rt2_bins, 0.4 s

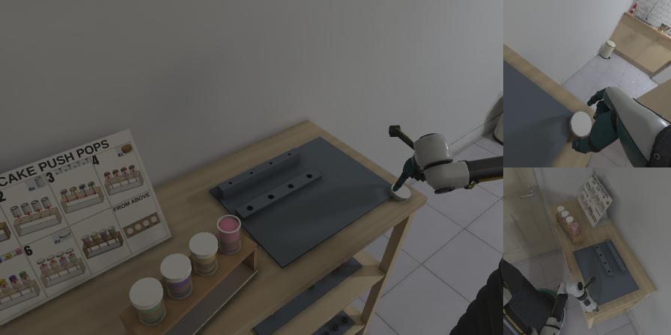R 258 -507 61, 25 -5 -97, -42 -91 -6, 50, tips 15 2 124, 15 91 125, 6 43 74, -10 40 66, -22 39 60. Base. Camera 436 407 803, 22 -73 -65, -96 -30 1

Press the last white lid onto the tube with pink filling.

0 124 128 108 128 129 126 121 128 128 128 128 128 128 128 128 128 128 128 128 128 128 128 128 128 128
